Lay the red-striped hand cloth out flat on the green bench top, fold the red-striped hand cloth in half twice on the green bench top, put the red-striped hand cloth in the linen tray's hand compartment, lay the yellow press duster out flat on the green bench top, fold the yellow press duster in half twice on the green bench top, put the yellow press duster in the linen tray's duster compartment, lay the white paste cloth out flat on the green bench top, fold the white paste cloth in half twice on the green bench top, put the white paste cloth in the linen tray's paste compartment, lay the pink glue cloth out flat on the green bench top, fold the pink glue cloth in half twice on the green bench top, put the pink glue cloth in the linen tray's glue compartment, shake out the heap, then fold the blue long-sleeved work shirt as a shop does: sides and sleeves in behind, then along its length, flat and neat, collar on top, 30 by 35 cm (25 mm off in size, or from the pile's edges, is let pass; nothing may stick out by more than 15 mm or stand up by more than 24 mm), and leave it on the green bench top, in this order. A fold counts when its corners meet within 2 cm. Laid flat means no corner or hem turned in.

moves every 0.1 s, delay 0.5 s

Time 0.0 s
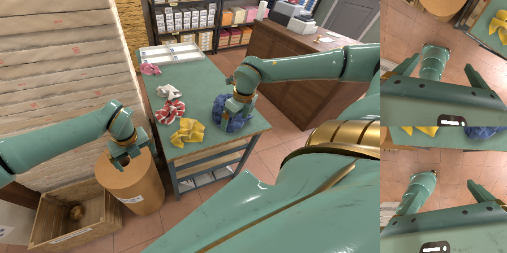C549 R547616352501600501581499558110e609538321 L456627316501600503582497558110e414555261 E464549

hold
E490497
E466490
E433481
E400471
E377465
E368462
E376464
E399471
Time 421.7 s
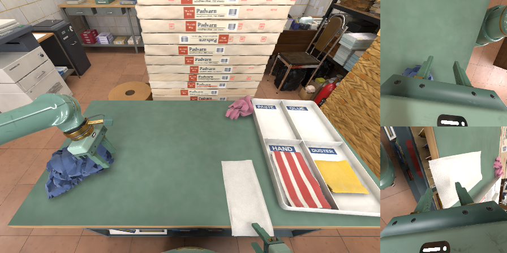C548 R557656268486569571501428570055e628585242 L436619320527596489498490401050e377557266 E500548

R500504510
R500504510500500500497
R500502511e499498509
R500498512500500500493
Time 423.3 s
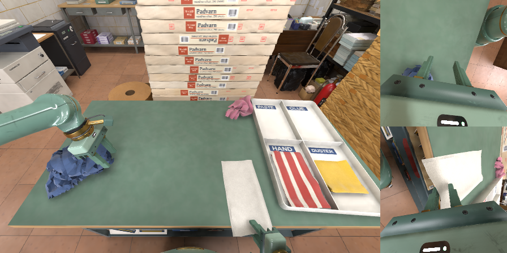C548 R557659275486569571501428570023e628584245 L436620320527596489498489401050e377558266 E500548

hold
R500499499
hold
hold
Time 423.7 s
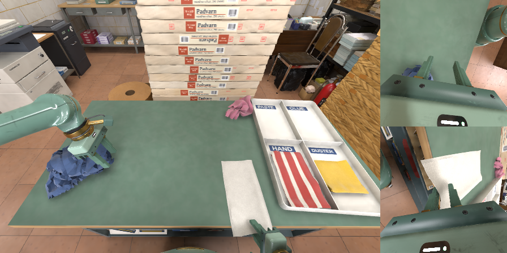C548 R557658275486569571501428570023e628584245 L436620320527596489498489401050e377558266 E500548

R500500500500500500493
hold
R500499499500500500493
R500499499
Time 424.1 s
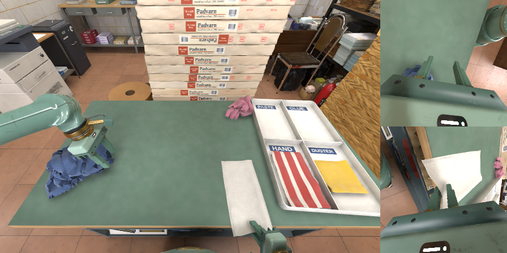C548 R557658275486569571501428570015e628584245 L436620320527596489498489401050e377558266 E500548

hold
hold
hold
hold
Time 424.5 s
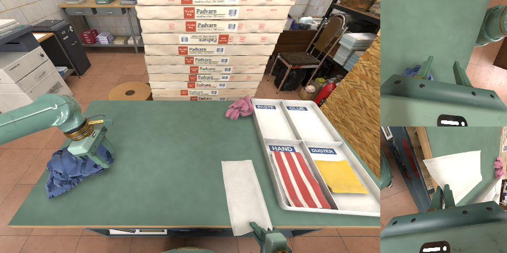C548 R557658275486569571501428570002e628584245 L436620320527596489498489401050e377558266 E500548

R500493503496500500500
R499487506492500500500
R499484507491500500500
R500483507491500500500
R500482507491500500500
R500483508490500500500
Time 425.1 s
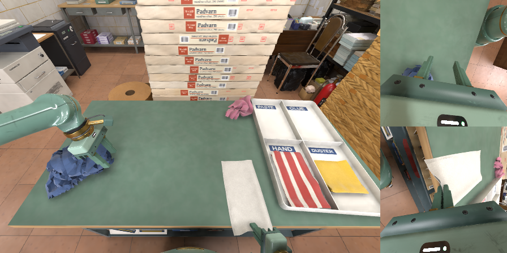C548 R557658274486570570501429570002e628584245 L436620320527596489498489401050e377558266 E500548

R500485510490500500500
R500486513490500500500
R499487514490500500500
R499488514490500500500
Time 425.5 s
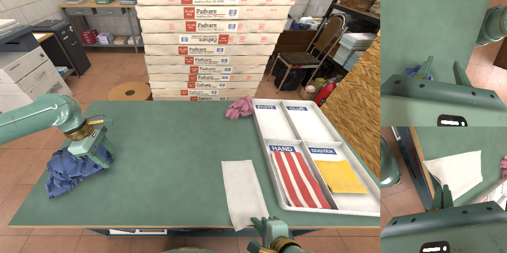C548 R557650277486578561501439579002e631578248 L436620320527596489498489401050e377558266 E500548

R500488513490500500500e501486516
R501488513489500500500
R501490516488500500500
R500493519487500500500
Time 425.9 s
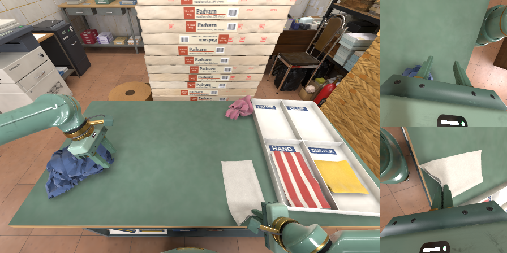C548 R557644282486586548501451587002e633572252 L436620320527596489498489401050e377558266 E500548

R500495521487500500500
R501494522486500500500
R501494522486500500500
R499495521487500500500
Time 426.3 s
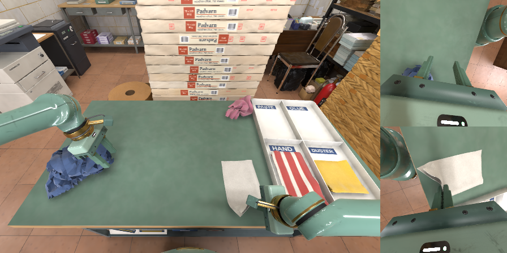C548 R557638289486594532501467595002e633565259 L436620320527596489498490401050e377557266 E500548

R499498520487500500500
R499502520486500500500
R499505521486500500500
R499506521486501500500
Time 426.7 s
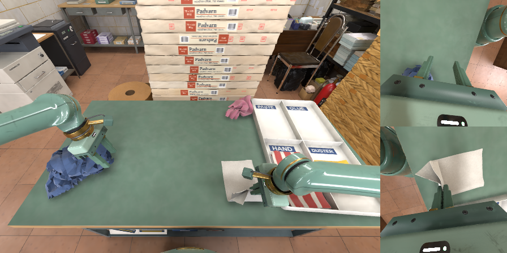C548 R558636298486598516501484599002e631562266 L436620320527596489498490401050e377557266 E500548

R499505520486501500500
R499505519486500500500
R500506517487500500500
R500509514488500500500
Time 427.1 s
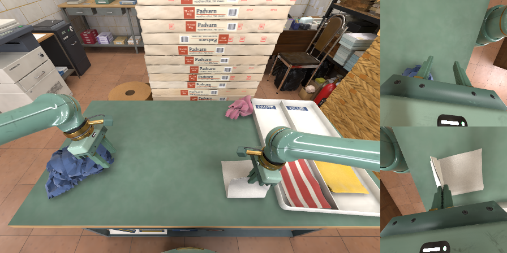C548 R557636307486599496500505600002e626561275 L436620320527596489498490401050e377557266 E500548

R500510513489500500500
R500510513489500500500
R500509514489500499500
R500509514489500499500
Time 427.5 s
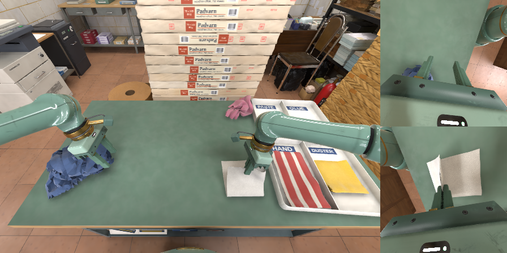C548 R557638316486596475501525597002e617562284 L436620320527596489498490401050e377557266 E500548

R500509512491500500500
R500510510492500500500
R500511509492500499500
R500512508493500499500
